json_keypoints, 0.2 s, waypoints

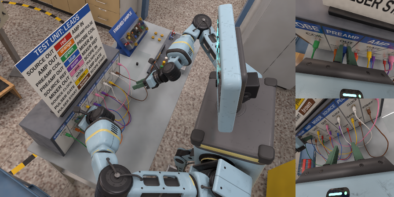R 478 -117 1069, 72 23 -65, -1 -94 -34, 40. L 651 168 1025, 71 -1 -71, -1 -100 0, 12. Base. Camera 257 485 1895, 14 -55 -82, -92 -38 10
{"right": {"points": [391.9, -145.1, 1147.7, 478.6, -88.7, 1079.7, 478.1, -145.5, 1058.9]}, "left": {"points": [565.6, 168.7, 1109.5, 650.5, 151.3, 1024.9, 650.9, 183.8, 1024.9]}, "base": [0.0, 0.0, 0.000]}

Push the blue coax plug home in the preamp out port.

{"right": {"points": [394.6, -145.5, 1146.1, 480.9, -88.7, 1078.0, 480.8, -145.6, 1057.3]}, "left": {"points": [565.9, 169.9, 1105.3, 652.9, 159.3, 1022.7, 653.0, 179.8, 1022.8]}, "base": [0.4, -0.3, -0.001]}
